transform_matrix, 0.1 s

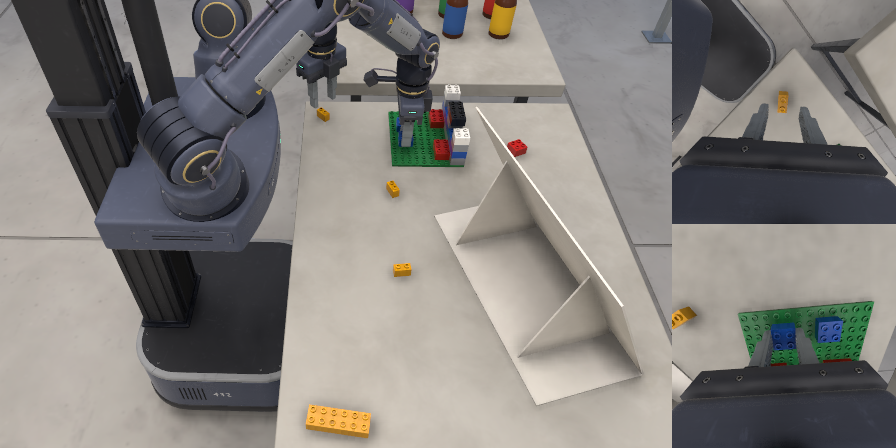R 456 104 36, -1 0 -100, -1 100 0, 30. L 265 213 57, 1 -1 -100, 74 67 0, 42. Base. Camera 328 -894 851, -2 67 -75, 100 3 0
right matrix: -1.000 -0.006 -0.008 0.456 -0.005 1.000 -0.003 0.104 0.008 -0.002 -1.000 0.036; gripper: 0.030
left matrix: -0.671 0.741 0.008 0.265 0.741 0.671 -0.005 0.213 -0.009 0.003 -1.000 0.057; gripper: 0.042
base: 0.000 0.000 0.000

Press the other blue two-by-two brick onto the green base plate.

right matrix: -1.000 -0.005 -0.008 0.456 -0.005 1.000 -0.003 0.104 0.008 -0.003 -1.000 0.033; gripper: 0.000
left matrix: -0.671 0.741 0.008 0.265 0.741 0.671 -0.003 0.213 -0.008 0.004 -1.000 0.057
